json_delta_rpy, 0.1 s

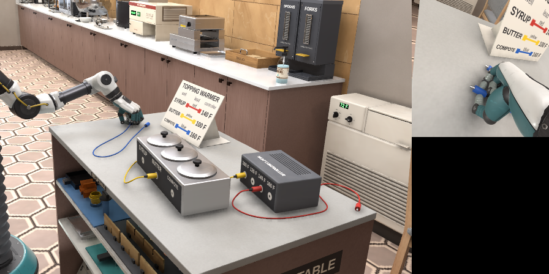R 607 -342 -5, 7 6 -100, 72 -69 0, 3, tips 18 32 105, 18 58 107, 6 43 72, -10 40 64, -21 39 58. Base. Camera -392 -1913 600, 63 70 -33, 75 -66 5

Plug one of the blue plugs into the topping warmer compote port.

{"arm": {"position": {"x": -0.3, "y": 0.2, "z": 2.9}, "grip": 0.01, "middle": {"middle_x": 0.0, "middle_y": 0.1, "middle_z": -2.3}, "ring": {"ring_x": 0.0, "ring_y": 0.0, "ring_z": -2.2}}}
